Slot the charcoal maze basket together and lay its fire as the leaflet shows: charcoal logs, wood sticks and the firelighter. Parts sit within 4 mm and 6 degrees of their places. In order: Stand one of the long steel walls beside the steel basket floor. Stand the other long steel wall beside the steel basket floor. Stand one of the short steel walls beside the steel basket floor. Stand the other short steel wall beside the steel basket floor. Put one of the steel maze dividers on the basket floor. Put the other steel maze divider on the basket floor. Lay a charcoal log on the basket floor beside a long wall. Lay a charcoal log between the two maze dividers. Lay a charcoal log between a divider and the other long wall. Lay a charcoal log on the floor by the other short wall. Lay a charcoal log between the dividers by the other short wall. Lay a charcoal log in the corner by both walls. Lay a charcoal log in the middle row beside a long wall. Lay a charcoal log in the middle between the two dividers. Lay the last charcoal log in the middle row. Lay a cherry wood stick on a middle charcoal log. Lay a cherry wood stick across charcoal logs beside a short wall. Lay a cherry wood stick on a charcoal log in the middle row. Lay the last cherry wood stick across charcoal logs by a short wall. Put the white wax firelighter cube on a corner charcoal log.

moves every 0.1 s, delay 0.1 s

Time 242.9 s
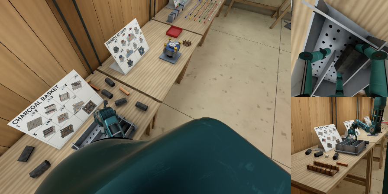C559 R445696313501600500584499446082t500465652i548528652m451528653e491647247

R500513500
R500508500
R500504500
R500502499
R500501499
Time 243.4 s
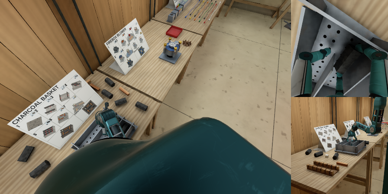C559 R445700313500600500584500446082t500465652i548528652m451528653e492647246

hold
hold
Ri510506500m490506500
Ri513507499m487507499
Ri515508498m485509498
R500501500i508505498m494504499
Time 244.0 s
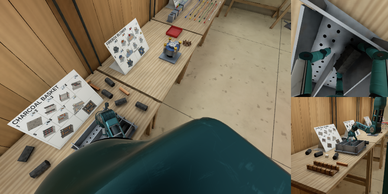C559 R445700313500600500584499446097t500465652i557533652m440534652e492647246

Rm502499500
Ri502501499m506497501
Ri499499500
Ri497498501
Ri495497501m502499500
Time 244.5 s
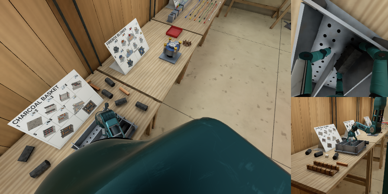C559 R444700313501600500584499446094t500465652i556533652m443533653e492647246

Ri495497501
hold
Ri501501500
R500499500i503502500m499500500
R499498500502500499500i504502499
R498496500505500497500
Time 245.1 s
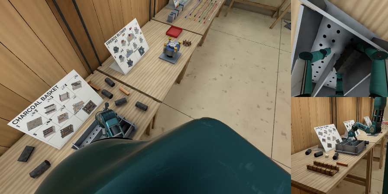C559 R445700313501600500584500446092t500465652i554531653m444532652e492647246

R497495499509500495500
R497493499511500493500
R497493499513500492500
R498493499514500491500
R499493499514500492500
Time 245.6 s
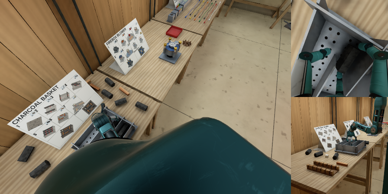C559 R444697313512598518584500446093t500465652i556532652m444532652e493648242

R499493499512500493500
R500494500511499493500
R500495501511499493500
R501497501509500495500
R502498502506500496500
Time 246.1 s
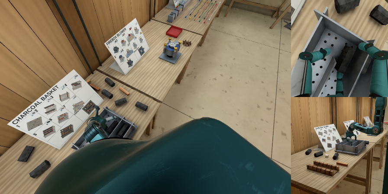C559 R444694314524589539585500447094t500465652i556532652m443533652e495648240

R503499504503500498500
R503499505
R503500506
R503500505
R503500504
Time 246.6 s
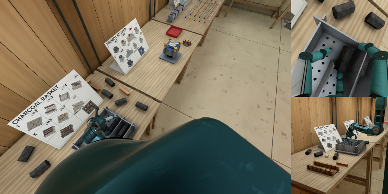C559 R445693316526587542585500447094t500465652i556532652m443533652e495648240

R502500503m501499500
R502500503
hold
hold
R500500501
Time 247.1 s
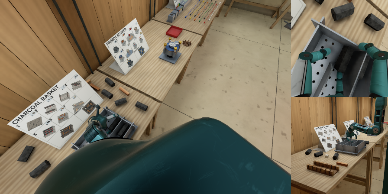C559 R446693318526587542585500447094t500465652i556532652m444533652e495648240

Rm500500501
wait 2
R500500499
R499499498m501500499
R498496497
R498492497
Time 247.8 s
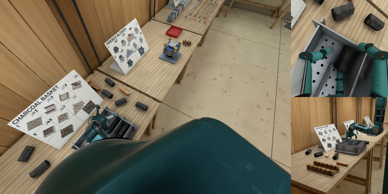C559 R446692317526587542585500447093t500465652i556532652m444532652e495648240

R499485498
R499479499
R500476499
R500476500
R500481500
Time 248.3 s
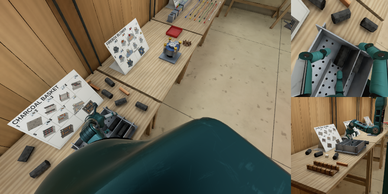C559 R446682316526587542585500447093t500465652i556532652m444532652e494648240

R500487500
R500493500
hold
hold
hold
R502500501500501500500
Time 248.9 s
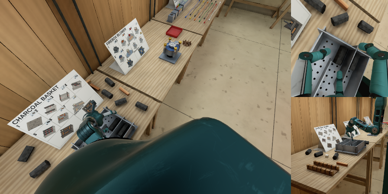C559 R446678316526587542585500447093t500465652i556532652m444532652e493648241

R505499502499502501500
R511497505497504502500
R516496507496506503500
R523495510495508504500
R529496512494510505500
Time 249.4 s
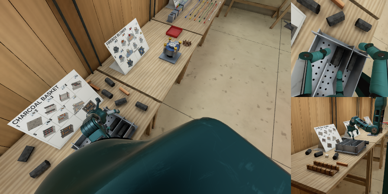C559 R452677319526590535580501440093t500465652i556532652m444532652e493648242

R534497514495511505500
R537498514495512505500
R540499514496513505500
R542500514498513505500
R542502515498512504500
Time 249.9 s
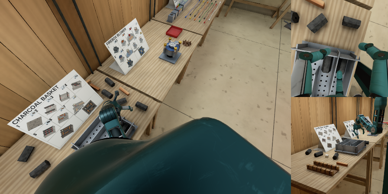C559 R472676326522595522565503424093t500465652i556532652m444532652e494648243

R542503515498512504500
R542503516498513504500
R542503516499513504500
R542503515499513504500
R542502515498513504500
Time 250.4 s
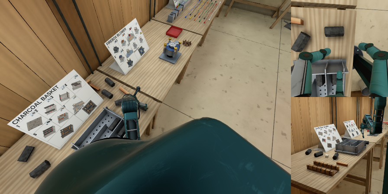C559 R494678333518597514545505411093t500465652i556532652m444532652e495647248

R542503515498512504500
R542503515498512504500
R542503515498513504500
R543502515499513504500
R543502515499512504500
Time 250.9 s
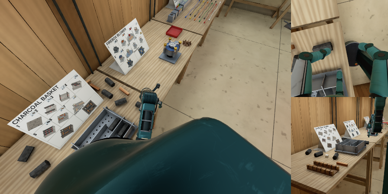C559 R516680341512599507523504403093t500465652i556532652m444532652e500645259

R543502514498512504500
R542502514498513505500
R542503514498513504500
R540503515499512504500
R538502514499511504500
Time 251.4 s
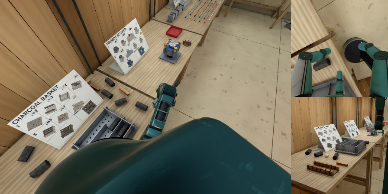C559 R538681348504600501501501400093t500465652i556532652m444532652e510640271

R533501511499510503500
R526501508499508502500
R517500506499505501500
R510500504500503501500
R504500502
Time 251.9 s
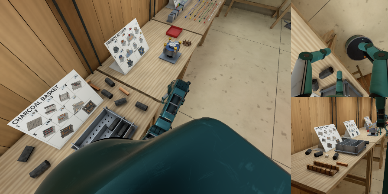C559 R550682352500600499488499401093t500465652i556532652m444532652e517635278

hold
hold
B500500503
R500500500 B500500514
B500500529
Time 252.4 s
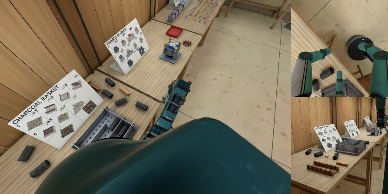C559 R551682352500600500488500401093t500465652i556532652m444532652e517635278

R499500500 B500500544
B500500557
R498499500 B500500566
R498500500 B500500572
R499500500 B500500575
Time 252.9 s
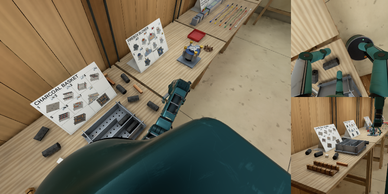C559 R550682352500600500488500401093t500465652i556532652m444532652e517635278

B500500575
B500500570
B500500562
B500500552
B500500540
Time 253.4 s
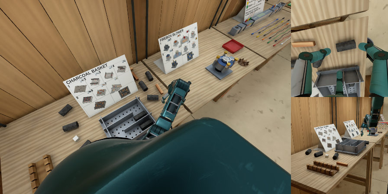C559 R550682353500600500488500401093t500465652i556532652m444532652e517635278

B500500525
R501500500 B502500510
R502500499 B511500501
B526500499
B541500499
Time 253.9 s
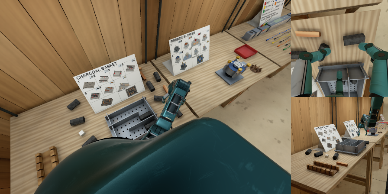C559 R550682353499600500488500401093t500465652i556532652m444532652e515636280

B550500499
B553500499
B548500500
B536500500
B518500500
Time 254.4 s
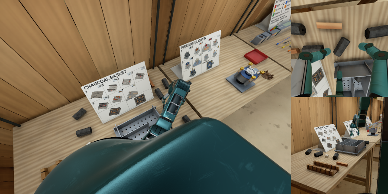C559 R552682351500600499488499401093t500465652i556532652m444532652e519635276

hold
hold
hold
hold
hold
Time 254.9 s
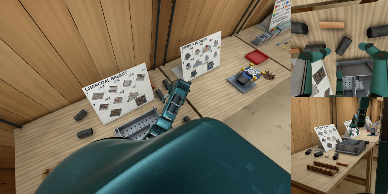C559 R550682353500600500488500401093t500465652i556532652m444532652e516635279

R498503502
R500505500
R502510499
R502515500
R501521502
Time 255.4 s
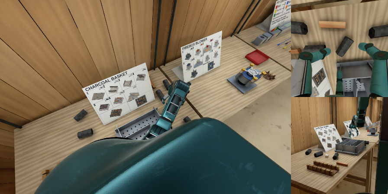C559 R551686353500600500488500401093t500465652i556532652m444532652e517635278

R500524504
R499522503
R500518502500500500500
R501512501
R500507500
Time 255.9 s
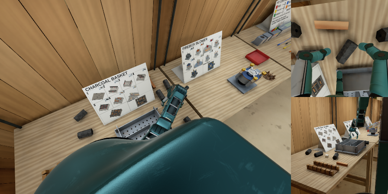C559 R551696354500600499488499401093t500465652i556532652m444532652e517635279

R500503500
hold
hold
hold
hold
hold
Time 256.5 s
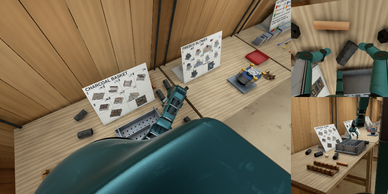C559 R551697354500600499488499401093t500465652i556532652m444532652e517635279

hold
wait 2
R500501499
R501504499
R501507499500499500500
R501509500
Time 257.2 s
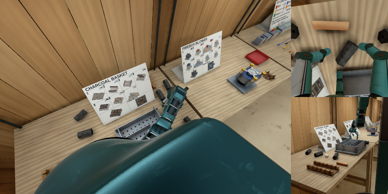C559 R551699353500600499488499401093t500465652i556532652m444532652e518635279

R501511500
R501512500
R500510500
R499506500
R499503500
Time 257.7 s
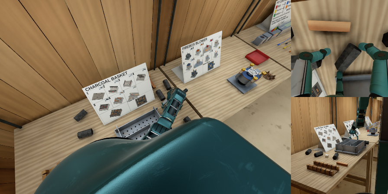C559 R552704354500600499489499401093t500465652i556532652m444532652e518634279

hold
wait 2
R501501499
R501502499
hold
hold
